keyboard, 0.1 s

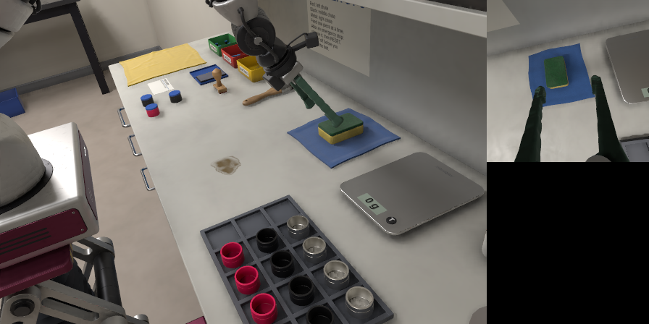R 111 433 795, 49 85 20, 39 -1 -92, 96. Camera 541, -9 56 82, 99 16 0

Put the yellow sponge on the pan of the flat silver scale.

> d4 f3 w16 i1 l1
